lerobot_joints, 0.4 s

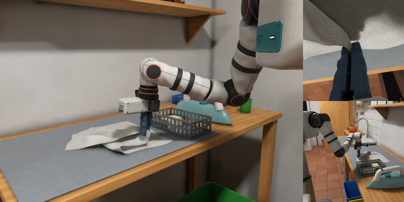R joints 0 28 114 28 -106 -124, 378 -311 51, 10 0 -100, -71 -70 -7, 3. Torso joints 868. Camera 293 469 317, 8 -98 -20, -100 -8 -1
{"j1.pos": 0.0, "j2.pos": 27.7, "j3.pos": 113.6, "j4.pos": 28.3, "j5.pos": -105.5, "j6.pos": -123.5, "grip.pos": 3, "t1.pos": 868.1}

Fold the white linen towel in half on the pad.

{"j1.pos": -0.2, "j2.pos": 29.0, "j3.pos": 107.1, "j4.pos": 27.1, "j5.pos": -108.0, "j6.pos": -127.1, "grip.pos": 0, "t1.pos": 868.2}
